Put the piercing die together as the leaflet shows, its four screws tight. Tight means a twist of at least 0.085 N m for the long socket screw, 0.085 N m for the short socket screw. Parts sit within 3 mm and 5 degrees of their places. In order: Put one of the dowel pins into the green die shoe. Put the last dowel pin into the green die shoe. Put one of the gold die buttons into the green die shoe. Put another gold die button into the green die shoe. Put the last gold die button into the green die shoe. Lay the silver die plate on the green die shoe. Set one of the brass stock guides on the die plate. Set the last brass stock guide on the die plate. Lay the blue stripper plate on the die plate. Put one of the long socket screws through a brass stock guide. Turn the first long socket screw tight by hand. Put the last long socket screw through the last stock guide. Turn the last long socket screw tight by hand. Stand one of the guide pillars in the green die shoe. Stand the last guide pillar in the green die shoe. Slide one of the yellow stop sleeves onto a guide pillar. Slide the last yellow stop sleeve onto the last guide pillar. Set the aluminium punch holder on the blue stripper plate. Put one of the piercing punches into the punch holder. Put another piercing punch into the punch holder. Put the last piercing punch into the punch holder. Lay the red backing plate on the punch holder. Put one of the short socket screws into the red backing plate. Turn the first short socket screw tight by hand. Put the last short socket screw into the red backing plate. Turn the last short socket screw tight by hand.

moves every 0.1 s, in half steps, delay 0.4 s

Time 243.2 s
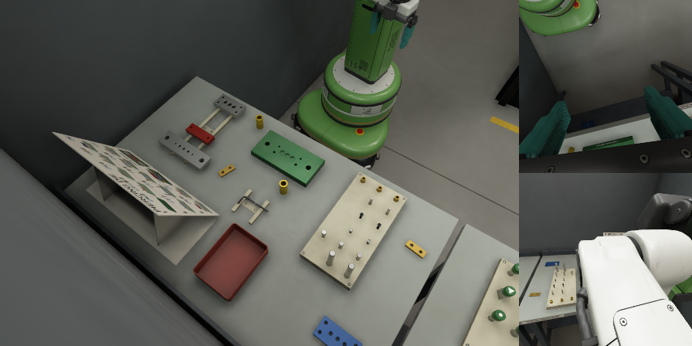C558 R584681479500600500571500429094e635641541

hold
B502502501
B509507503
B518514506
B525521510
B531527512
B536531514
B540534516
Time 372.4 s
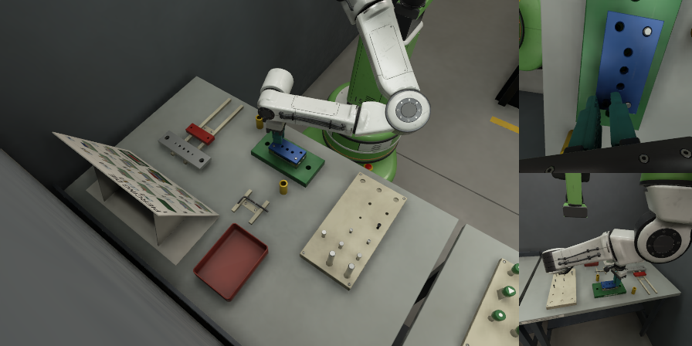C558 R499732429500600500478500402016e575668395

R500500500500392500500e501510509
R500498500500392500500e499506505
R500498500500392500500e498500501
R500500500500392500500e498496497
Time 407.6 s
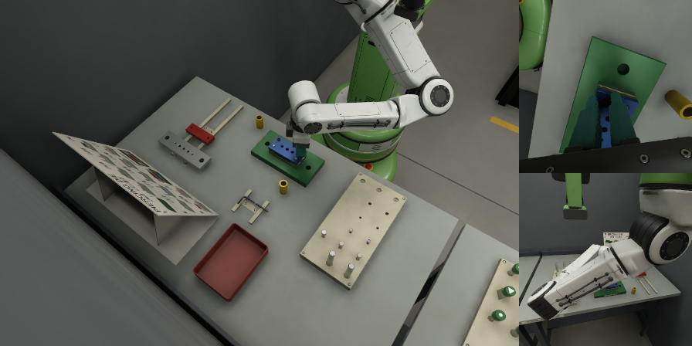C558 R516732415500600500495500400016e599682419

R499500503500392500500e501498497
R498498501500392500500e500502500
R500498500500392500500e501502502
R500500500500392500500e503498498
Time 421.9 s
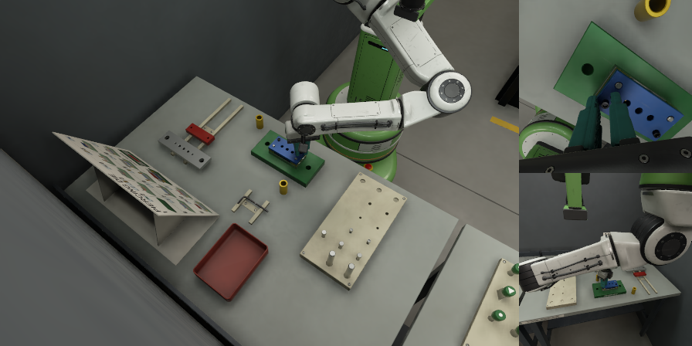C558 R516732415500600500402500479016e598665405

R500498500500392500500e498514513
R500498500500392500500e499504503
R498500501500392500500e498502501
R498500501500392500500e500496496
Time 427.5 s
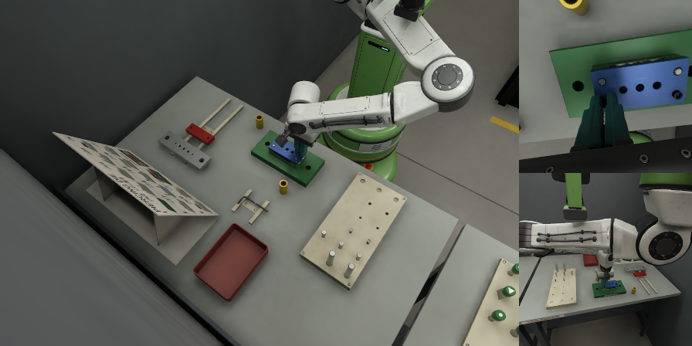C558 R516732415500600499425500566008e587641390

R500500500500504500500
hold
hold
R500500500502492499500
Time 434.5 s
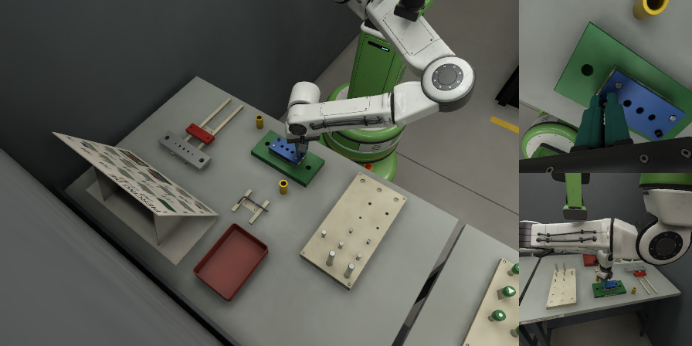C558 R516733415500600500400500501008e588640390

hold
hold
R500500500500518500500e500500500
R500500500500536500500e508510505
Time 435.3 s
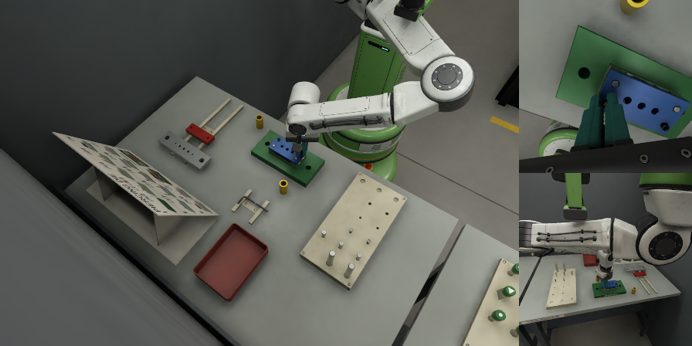C558 R516733415500600500401500510008e587640390

R501500502500520500500
hold
hold
R500500500500502500510
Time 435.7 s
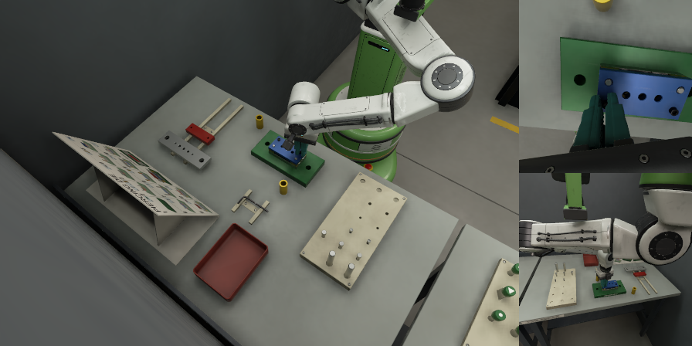C558 R516733415500600500409500542009e588642390

R500500500500502500507
R500500500500500500500
hold
R500496500
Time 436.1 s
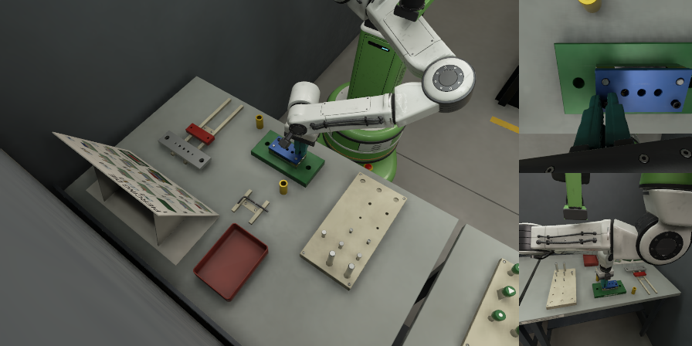C558 R516733415500600500412500547009e588642391

R500480500500494500500
R502462499500488500500e515488505
R501442490500478500500e533498515
R504430476500470500519e539502523
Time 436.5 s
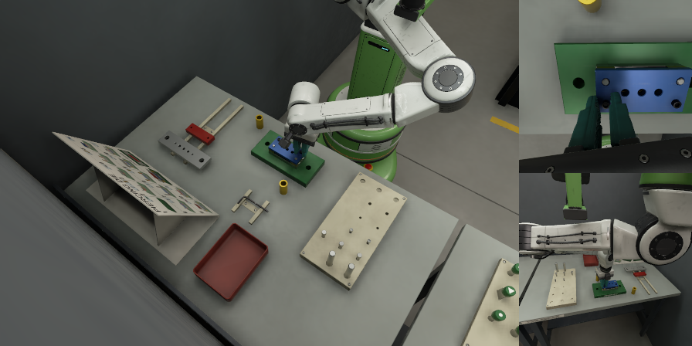C558 R516733415500600500412500547016e588642390

R507436456500464500500e544510527
R510452436500462500500e539508526
R514474422500462500500e528502520
R515490416500462500500
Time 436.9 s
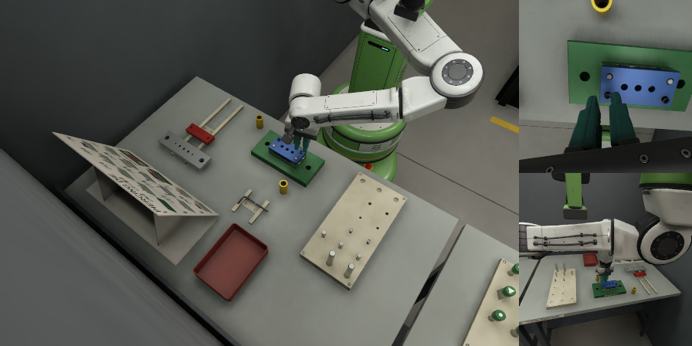C558 R517721413500600500406500533016e594640393

R514498415500462500500
R513500413500464500500
R513500413500464500500
R515500412500462500500
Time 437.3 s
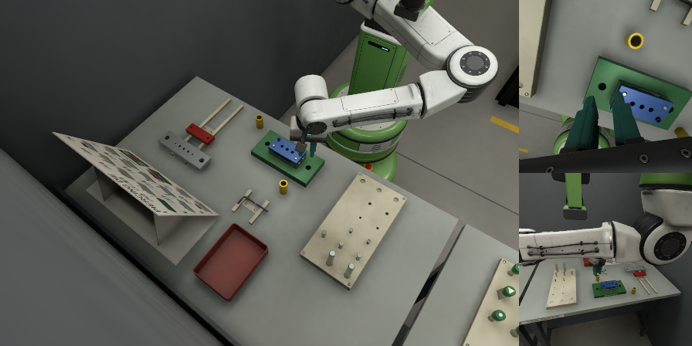C558 R519714399500600500400500509026e600641397

R514500415500462500500
R514500415499464498500
R514500415497464499500
R514500415498464501500
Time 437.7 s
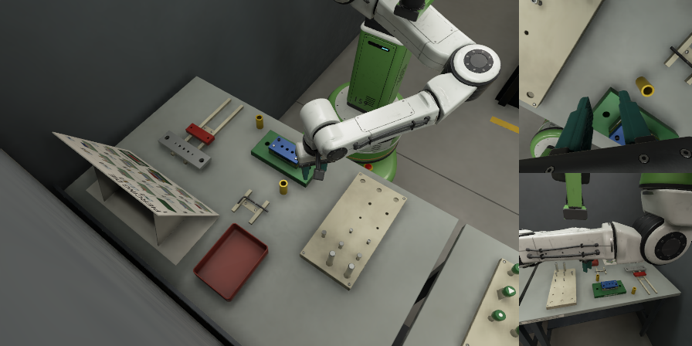C558 R522714378500600501403500478035e601642398

R513500413500462500500e480498486
R513500413499462498500e473494481
R513498413497464499500
R514500415498464501500
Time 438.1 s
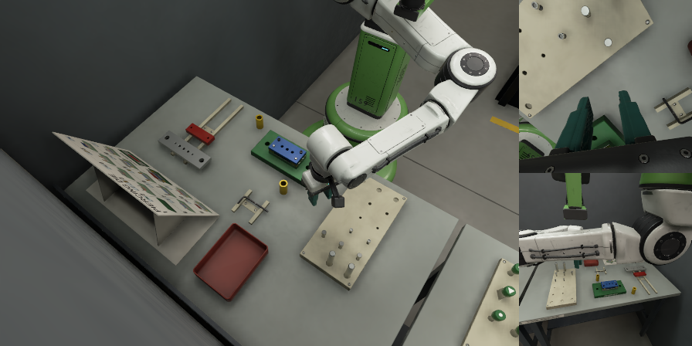C558 R526715360500600501412500452035e598643397

R514504419500466500500
R513508425499472498500
R508514446497484499500
R505518469
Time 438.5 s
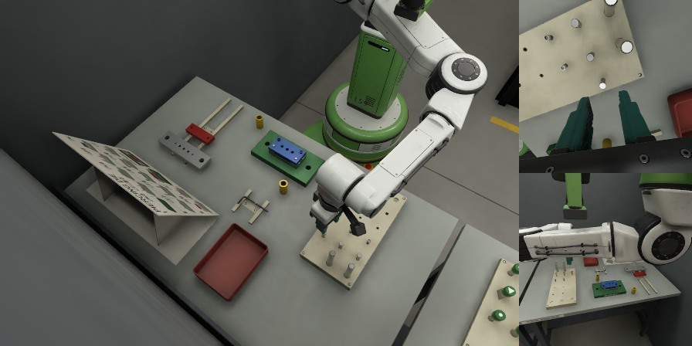C558 R528715343500600501426500432035e593643393

R503512489
R501504497
hold
hold
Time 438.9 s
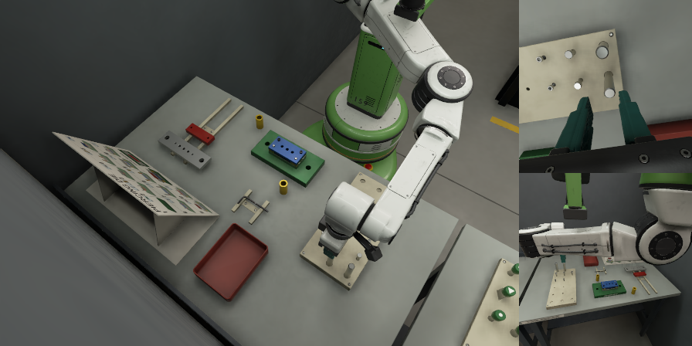C558 R530717330500600501439500421035e586644390

R497512499
R497524499500502500500
R496534500
R498536501e489514497
R500530500
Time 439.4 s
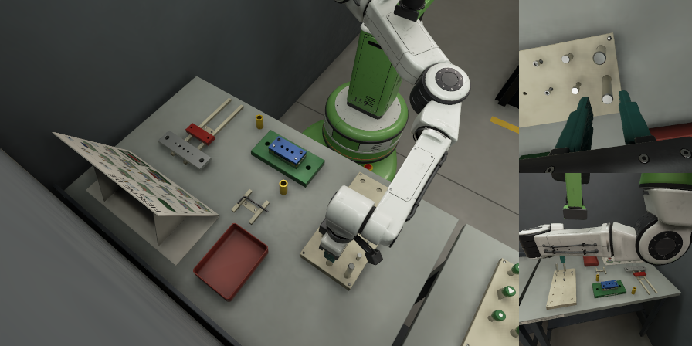C558 R531718329500600500439500421035e584646389

R500520500
R500512500
hold
hold
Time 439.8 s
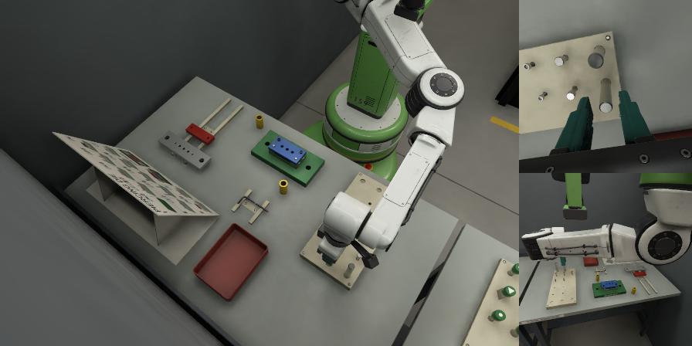C558 R530725329500600500438500421035e583648389

R498498501500500500472
hold
hold
hold
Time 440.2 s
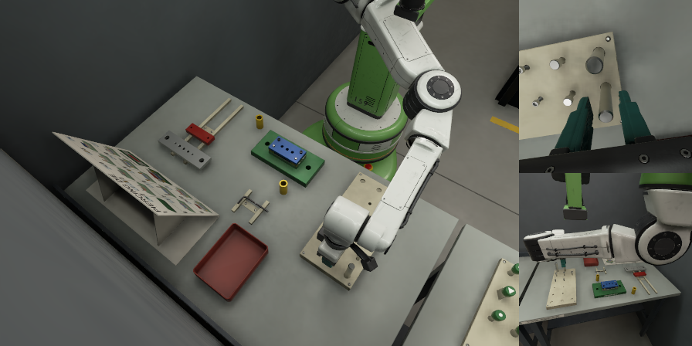C558 R530728328500600500438500421035e582650390

hold
hold
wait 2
R501496502
R501480502
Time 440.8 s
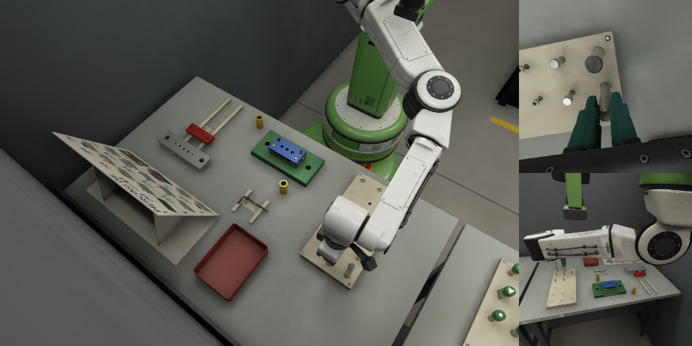C558 R530728328500600500438500421016e582650390

R500460500
R499440503
R496430509
R487438533e522464501
R477454563e531472509
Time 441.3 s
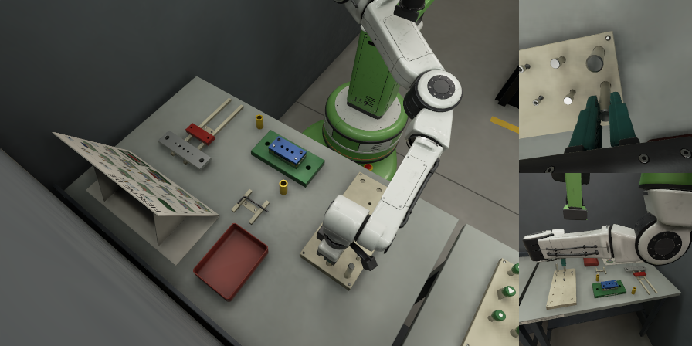C558 R530725329500600500438500421015e583648389

R466474588e531486512
R462486600e527500514
R459494606e518504510
R459496606e511502507
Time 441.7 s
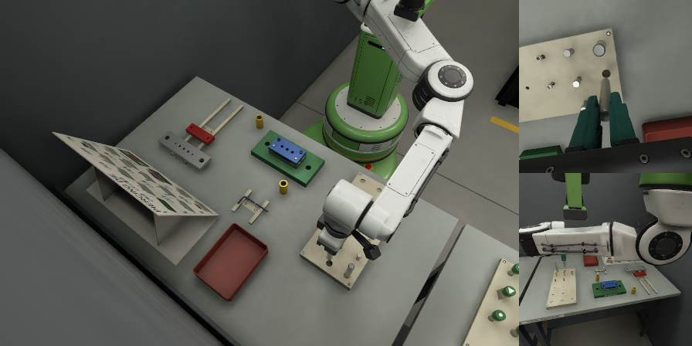C558 R528712333500600500438500421015e588641390

R459498606e505506504
R457498607e497506499
R457496607
R459496606
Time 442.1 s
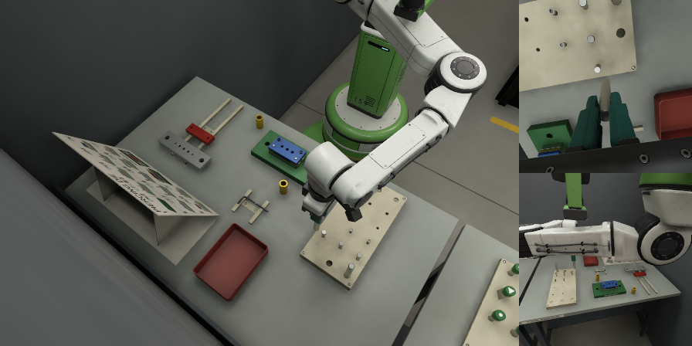C558 R521710352500600499438499421015e592641392

R459496606
R459496606
R459496606
R459496606e445512479
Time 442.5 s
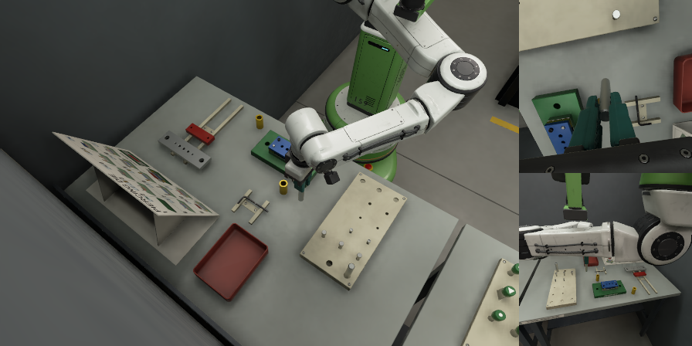C558 R511709377500600500438499421015e591643392

R459494606
R459496606
R460504604
R462516595
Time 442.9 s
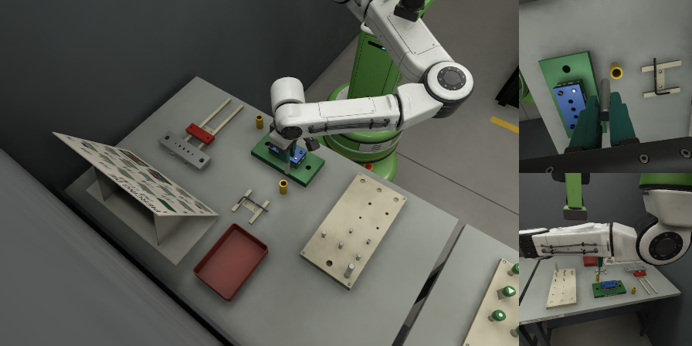C558 R503709397500600500438500421015e585646390

R471538576
R481556551
R489552525
R496536509
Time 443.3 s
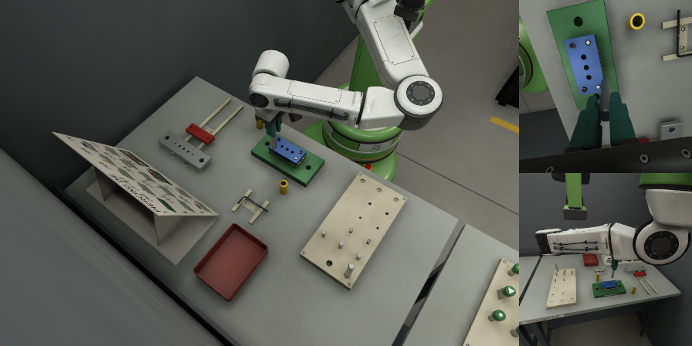C558 R493709422500600500438500421015e565652385

R499518503
hold
hold
hold
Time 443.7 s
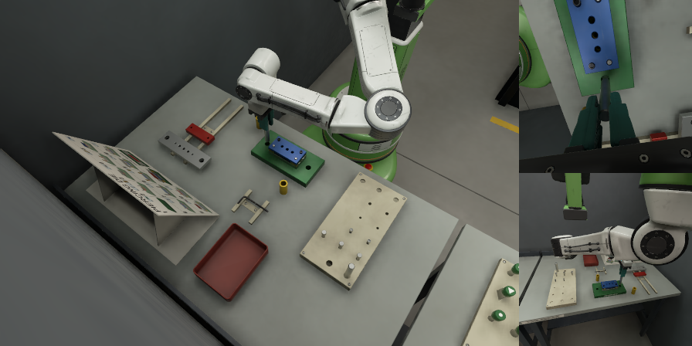C558 R489720432500600500438500421015e559660387

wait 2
R502500499
R502502499
R500506500
R500506500
R500506500
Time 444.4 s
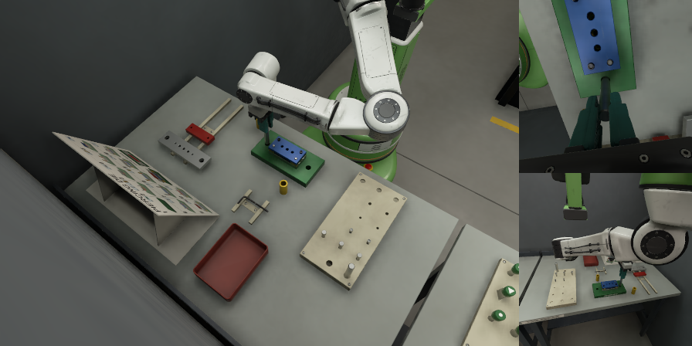C558 R489721432500600500438500421015e559660387

R500506500
hold
hold
hold
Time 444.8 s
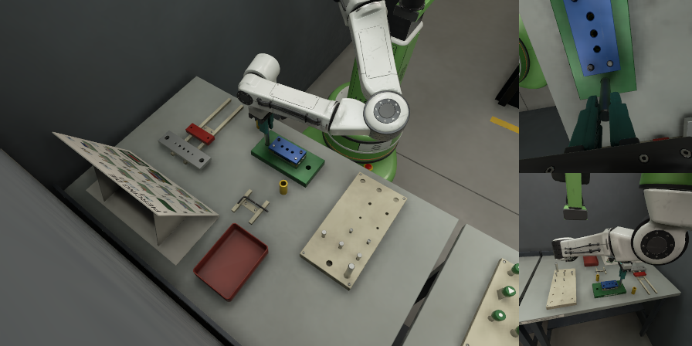C558 R490722432500600500438500421015e560661387

hold
R500510500
R500520500
R500522500
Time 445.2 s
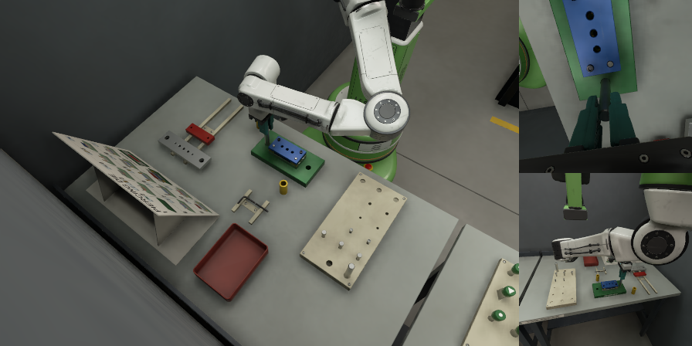C558 R490723432500600501438500421015e560661388

R500518500499500498510
hold
R502502499
hold
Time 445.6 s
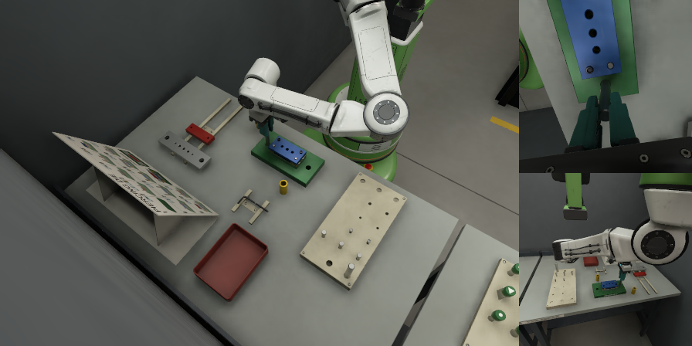C558 R490727432500600500438500421015e560663388

hold
hold
R500496500
R498482501
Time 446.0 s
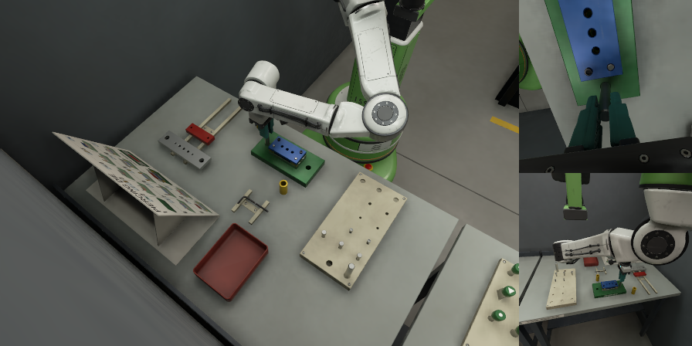C558 R490728432500600500438500421015e560663388

R500464500e494478490
R502450499
R505446492500500500509
R515456470
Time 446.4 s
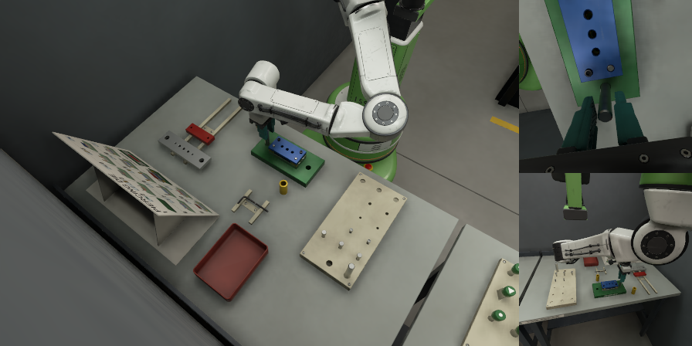C558 R490727431500600500438500421025e560663388

R526470442
R536484420
R542494407
R545498403
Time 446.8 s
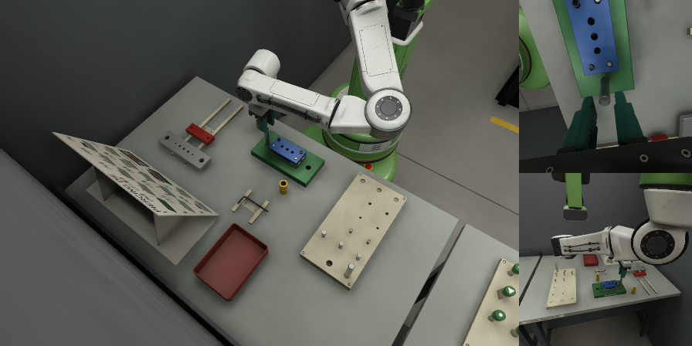C558 R491716429500600500438500422029e561656386

R545500403
R543500404
R545500403e552472517
R545498403
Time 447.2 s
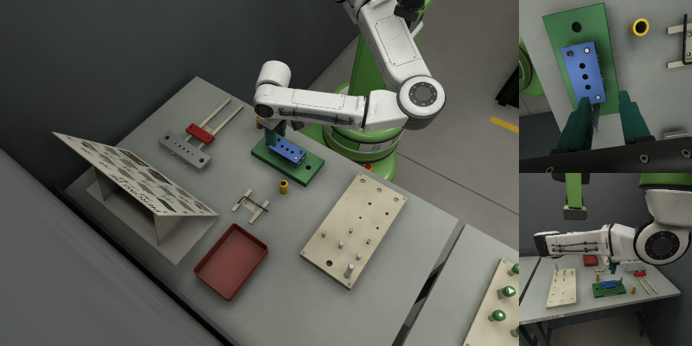C558 R500714410500600500438500422034e579649388

R545498403
R543500404
R543500404
R545500403
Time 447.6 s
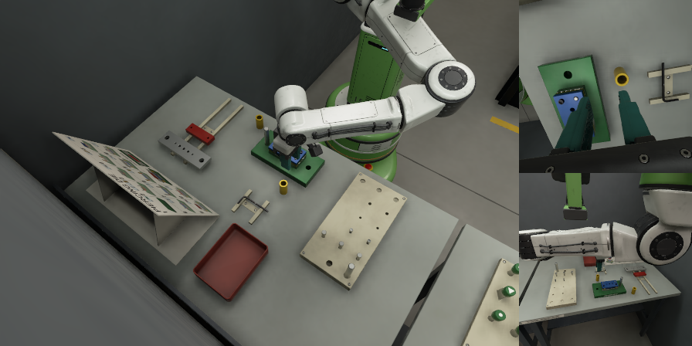C558 R509714389500600500438501422034e591644392

R545498403e512488504
R543498404e502490499
R543500404e495494496
R543500404e492496495
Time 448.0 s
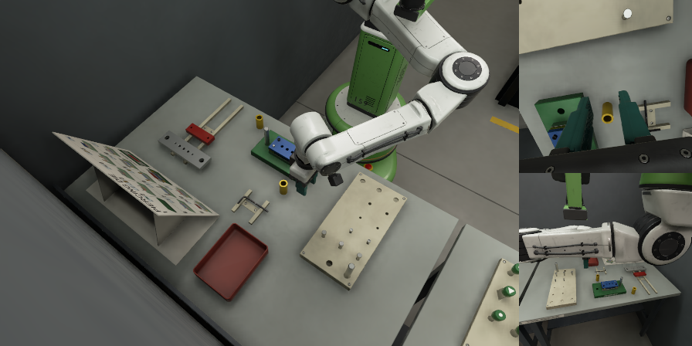C558 R517714371500600500438501422034e595642394

R545500403e485496490
R543500404e479500489
R544500406e473500486
R539504414e467500485
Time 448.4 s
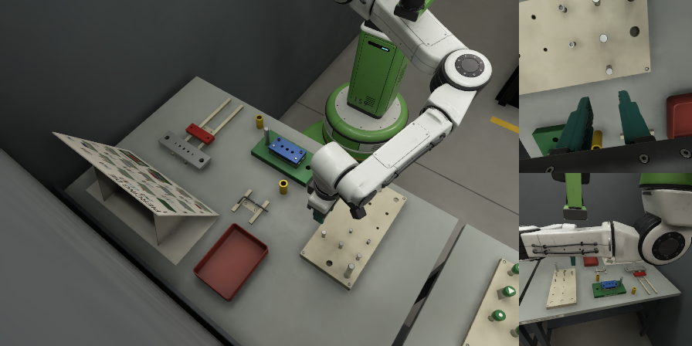C558 R527714350500600501438501422034e595641394

R533508427
R521514450
R512518474
R504512491
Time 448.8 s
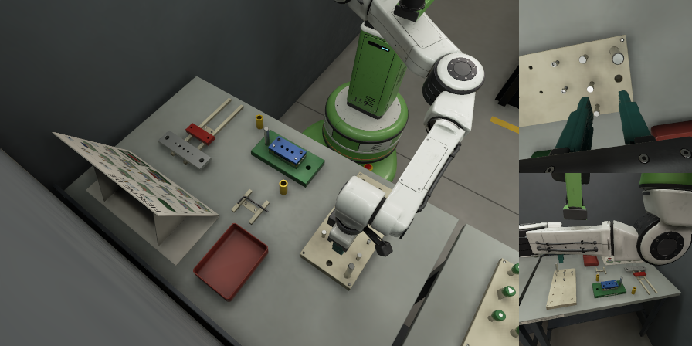C558 R538715327500600501438501422034e588641390

R501504497
hold
hold
R500512500
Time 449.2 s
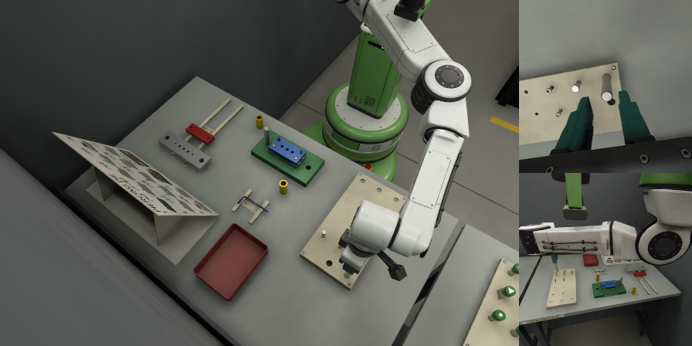C558 R541718320500600500438501422034e584643389

R500524500
R498534501
R498536501
R498532501
R500524500498498501500
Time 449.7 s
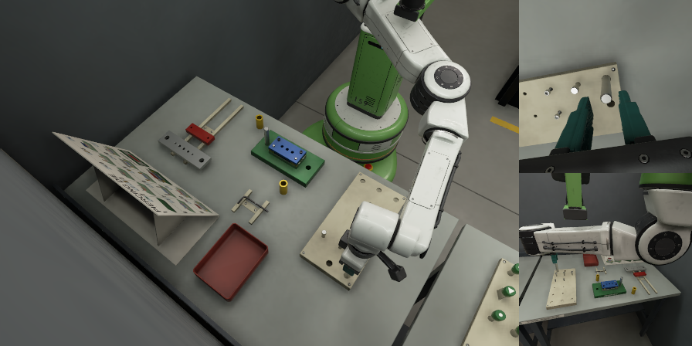C558 R541719320500600500438500422034e584643389

R500512500
R500502500500500500500
hold
R500498500500500500472
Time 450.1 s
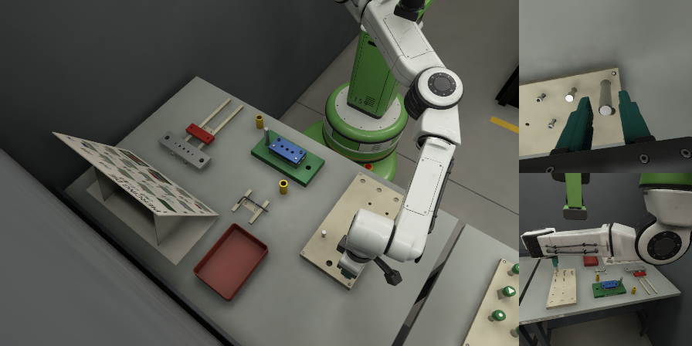C558 R541726320500600500438500422034e582647389

hold
hold
hold
hold
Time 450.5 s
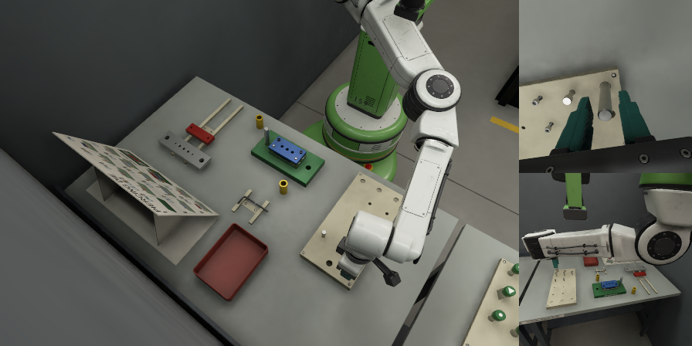C558 R541728320500600500438500421034e581649389

hold
hold
hold
R500490500
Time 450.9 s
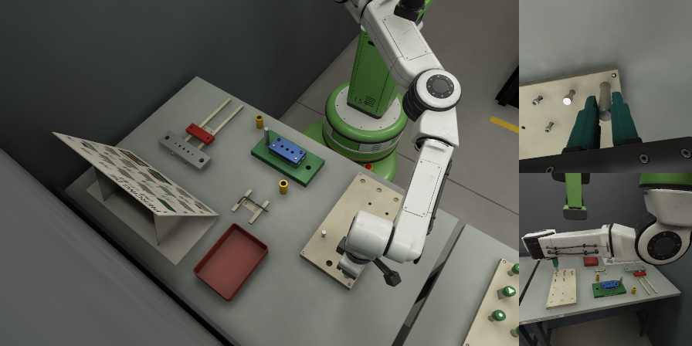C558 R541728320500600500439500421016e581648389

R500472500
R499450503e516466500
R499432505
R495430522
R490442550
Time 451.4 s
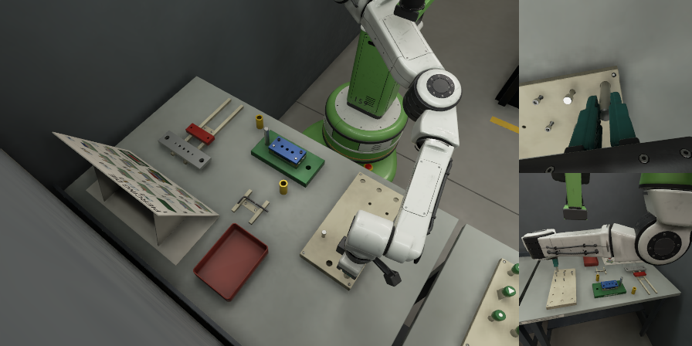C558 R541725320500600500439500421015e582647389

R484464578
R479484597e555490530
R476498608e551496530
R476502612503500501500e545514532
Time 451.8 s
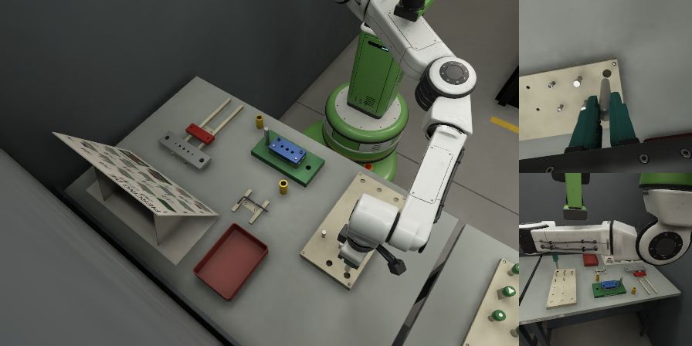C558 R540713323500600499439499421015e586641389

R475502610e538532533
R474502609e531528528
R474502609e525516522
R475502610e520510518
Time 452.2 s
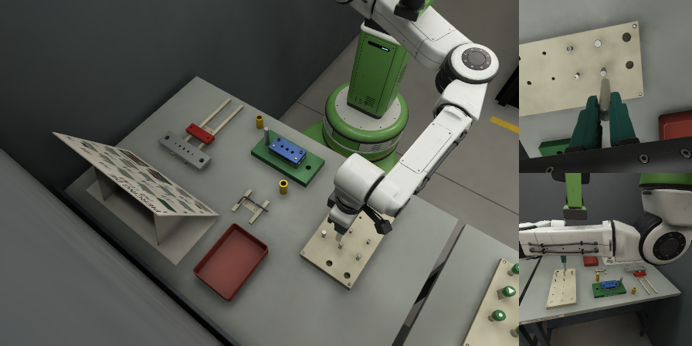C558 R535710344500600499439499421015e598638395

R475502610e513510513
R475504610
R475504610
R475504610
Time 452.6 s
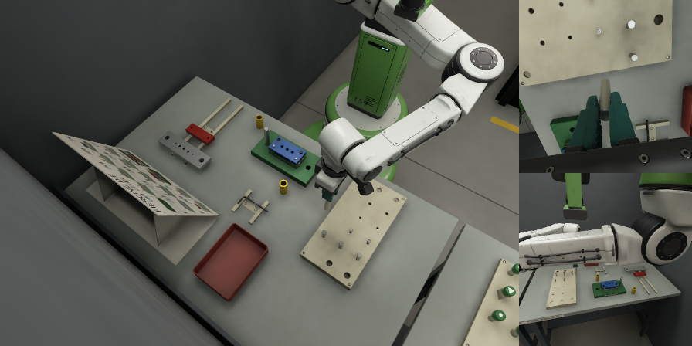C558 R530711367500600499439499421015e604643401

R478516599
R481534581
R486542555
R493536527
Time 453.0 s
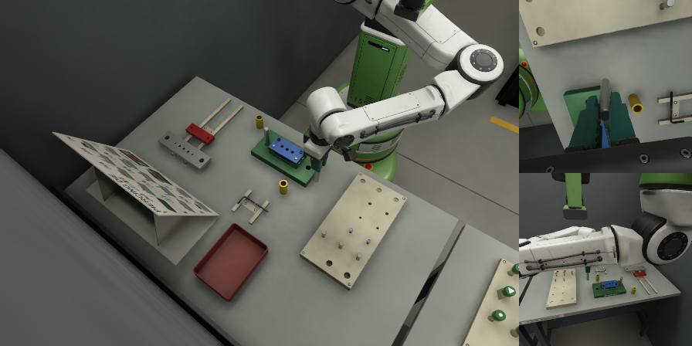C558 R525712391500600500439500421015e607646404

R499524510
hold
R500502500
hold
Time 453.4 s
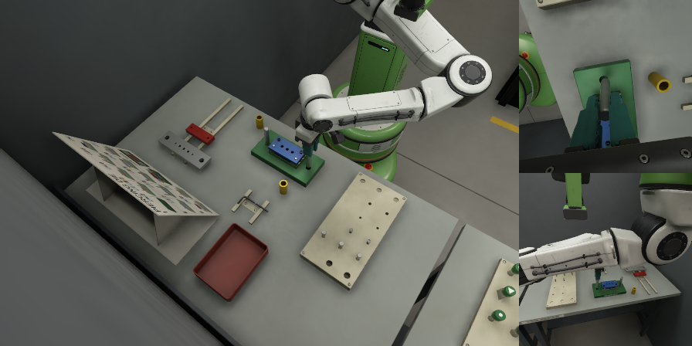C558 R521719406500600500439500421015e604654404

hold
hold
R502500499
R502504499
R502506499
